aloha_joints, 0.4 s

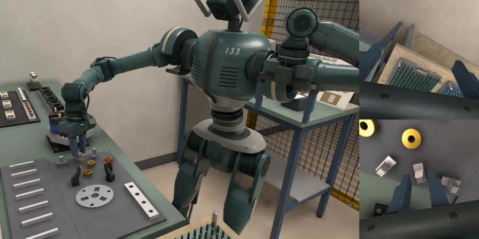R joints 58 53 -66 97 -109 90 -63, 467 -284 41, 0 0 -100, 97 23 0, 26. L joints 131 80 -94 137 -57 109 -118, 253 291 302, 0 0 -100, 0 100 0, 110. Torso joints 467. Base. Camera 934 519 536, -72 -58 -38, -64 76 6
[2.291, 1.395, -1.640, 2.384, -0.999, 1.900, -2.056, 1.00, 1.018, 0.918, -1.155, 1.695, -1.898, 1.575, -1.099, 0.23, 0.467, 0.000, 0.000, 0.000]

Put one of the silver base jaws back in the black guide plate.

[2.291, 1.395, -1.640, 2.384, -0.999, 1.900, -2.056, 1.00, 1.003, 0.912, -1.162, 1.677, -1.912, 1.551, -1.110, 0.23, 0.467, 0.000, 0.000, 0.000]
